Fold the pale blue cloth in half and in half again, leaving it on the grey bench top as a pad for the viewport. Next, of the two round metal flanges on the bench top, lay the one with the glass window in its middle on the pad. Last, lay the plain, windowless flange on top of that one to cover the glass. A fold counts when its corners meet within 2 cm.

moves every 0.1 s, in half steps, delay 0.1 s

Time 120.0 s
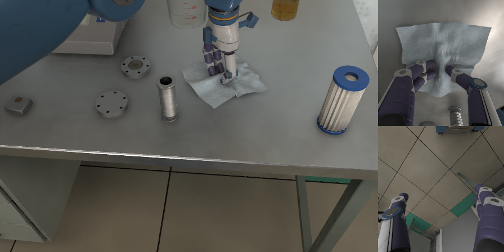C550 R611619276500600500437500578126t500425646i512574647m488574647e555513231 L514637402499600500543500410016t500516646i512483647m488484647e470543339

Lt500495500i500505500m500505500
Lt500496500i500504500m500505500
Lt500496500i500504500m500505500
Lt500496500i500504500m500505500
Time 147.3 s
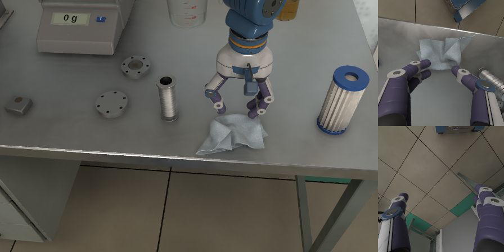C550 R611619277500600500437500578126t500425646i512574647m488574647e555513231 L520626365496600499400496504040t500530646i512472647m488472646e476508325

hold
hold
L496528499502498501500
L496556499
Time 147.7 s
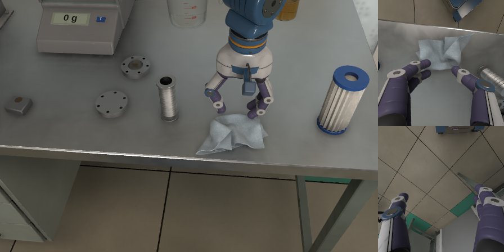C550 R611619277500600500437500578126t500425646i512574647m488574647e555513231 L520626366496600499400496505040t500530646i512472647m488472646e476508325

L496552499502498499500
L496528501
L496514499502500499500
L495512497
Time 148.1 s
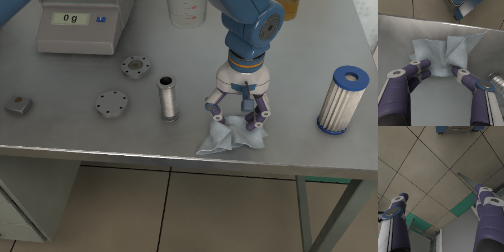C550 R611619277500600500437500578126t500425646i512574647m488574647e555513231 L520636366496600500400496504040t500530646i512472647m488472646e478515326

L495506497
hold
hold
L496502499t500506500i500493500m500493500
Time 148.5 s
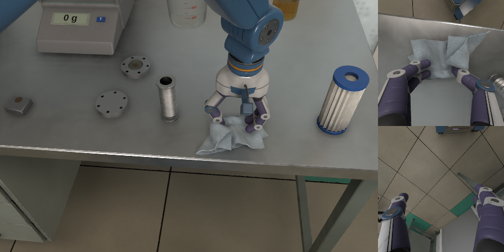C550 R611619277500600500437500578126t500425646i512574647m488574647e555513231 L520637366496600500400496505040t500530646i512472646m488472646e479516327

L498502499t500518500i500478500m500478500
L498502499t500521500i500470499m500470499
L498502501500500500500i500471498m500471498
Lt500515500i500478498m500477498
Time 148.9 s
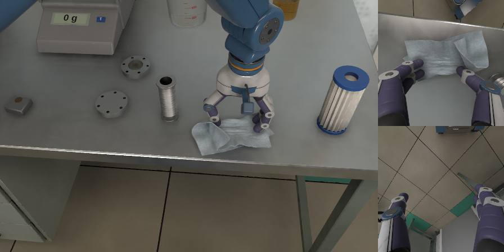C550 R611618276500600500437500578126t500425646i512574647m488574647e555513231 L520637366496600501400496505075t500544646i512452646m488453646e479516327

L498502501t500505500i500488498m500487498
L498500501t500501500i500495499m500495499
L498500501t500493500i500505502m500506502
Lt500485499i500515503m500516503
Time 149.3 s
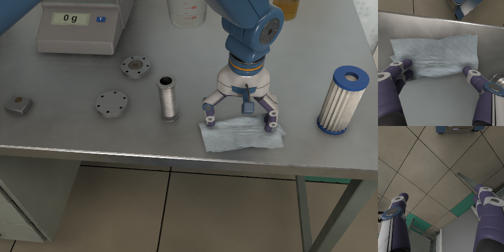C550 R611619277500600500437500578126t500425646i512574647m488574647e555513231 L521637367497600500400497505098t500552646i512437644m488437644e479517327

L498500501t500476498i500524503m500525503
L498502501500500500500t500469494i500530500m500531500
Li500524499m500524499
L496504499t500488496
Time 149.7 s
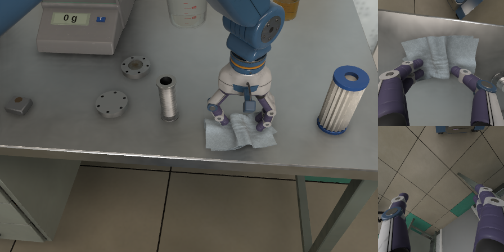C550 R611619276500600500437500578126t500425646i512574647m488574647e555513231 L522637367498600500400498505043t500523642i512462647m488463646e479517327

L496502501t500488498i500517497m500517497
Lt500495501i500510499m500510499
L496500499t500500503i500505500m500504500
Lt500502503i500501501m500500501
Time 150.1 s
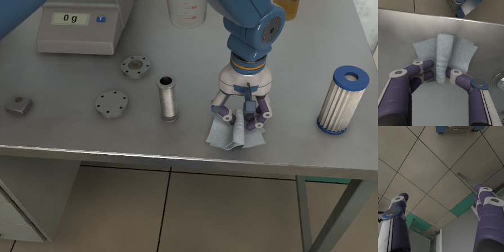C550 R611619277500600500437500578126t500425646i512574647m488574647e555513231 L522638367497600500400497505015t500511641i512479644m488479644e479518327

L498498499t500502502i500499501
Lt500502502m500499501
Lm500499501
Lt500502501i500498501m500498501
Lt500501501
L496498499t500501501m500498501
L496494499t500505501i500496501m500496501
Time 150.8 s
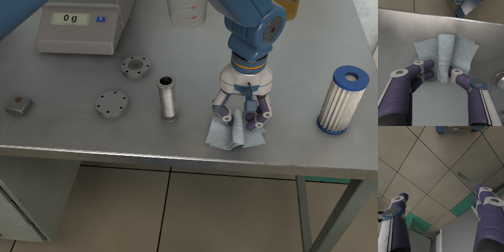C550 R611619277500600500437500578126t500425646i512574647m488574647e555513231 L522637367497600500400497505020t500516644i512479645m488479645e479518327

L496492499t500511501i500492501m500492501
L495492497t500515501i500491501m500490501
L495492497t500513500i500493500
L495492497
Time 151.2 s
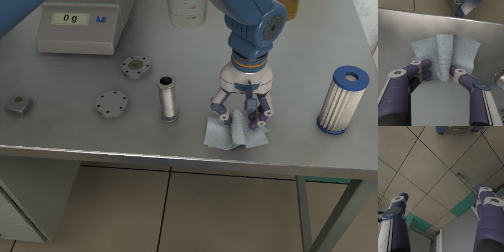C550 R611619277500600500437500578126t500425646i512574647m488574647e555513231 L522637368497600500400497505036t500526646i512472647m488473646e479517327

Li500498500
L496494499t500501500
L496492499
L495482497
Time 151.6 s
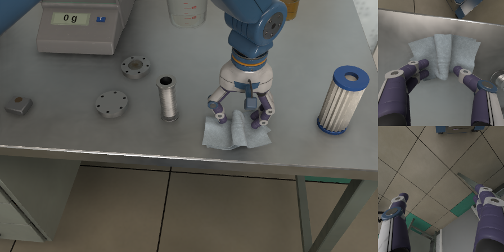C550 R611619277500600500437500578126t500425646i512574647m488574647e555513231 L522636368497600500400497505048t500533646i512469647m488468647e479517327

L495470497
L495460497
L495458497
L498472499
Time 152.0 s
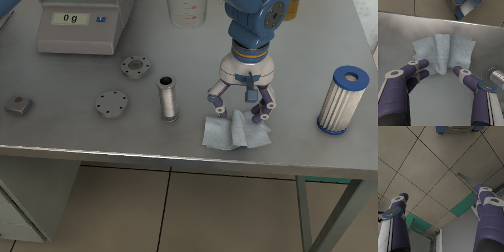C550 R611619277500600500437500578126t500425646i512574647m488574647e555513231 L522630368497600500400497505048t500533646i512468647m488468647e477513326

L498488499
hold
L495498497
hold
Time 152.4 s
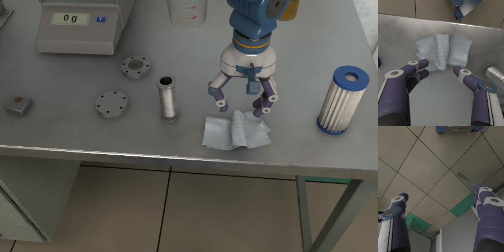C550 R611619277500600500437500578126t500425646i512574647m488574647e555513231 L522627368497600500400497505048t500533646i512468647m488468647e477510325

L495496497502496499500t500494500i500506500m500506500
L496490499502484499500t500488500i500512500m500512500
L496484499500470500500t500488500i500512500m500512500
L499486498500464500500t500488500i500512500m500512500
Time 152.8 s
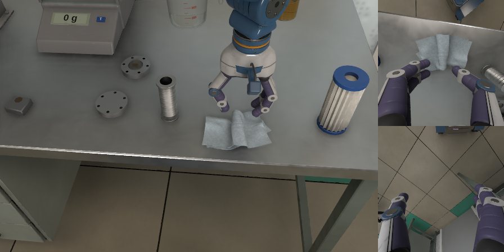C550 R611619277500600500437500578126t500425646i512574647m488574647e555513231 L522626368497600501400497500038t500528646i512473647m488473647e476510325

L501490498501462498500t500492498i500506499m500506499
L503494497501462498500t500496500i500504500m500504500
L504498499502462499500t500492497i500506498m500507498
L504500499502462499500t500484493i500513495m500513495
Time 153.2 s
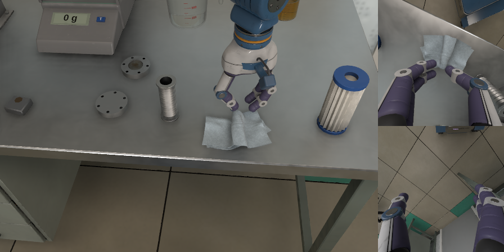C550 R611619277500600500437500578126t500425646i512574647m488574647e555513231 L523625367498600500404498474016t500517645i512483646m488483646e476509325

L503500497502462499500t500497499i500503499m500503499
L505498496502462499500t500506503i500496502m500496502
L506498498500462500500i500493503
L504500499499464498500
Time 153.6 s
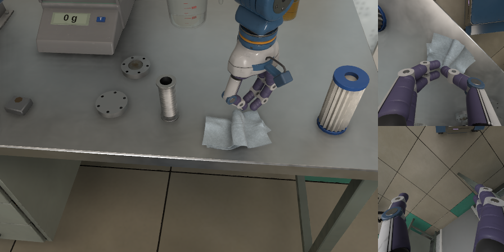C550 R611619277500600500437500578126t500425646i512574647m488574647e555513231 L525625367498600501415499447004t500510643i512489645m488489645e478510324

L503500497501464498500
L503500497502462499500
L505498496502462499500
L505498496502462499500
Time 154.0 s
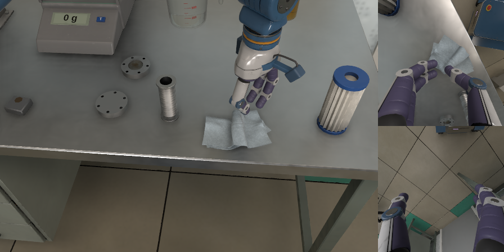C550 R611619277500600500437500578126t500425646i512574647m488574647e555513231 L527625368499600500432499426013t500516645i512485646m488485647e478511324

L506498498502462499500
L503500497502462499500
L503500497501464498500
L503500497501462498500
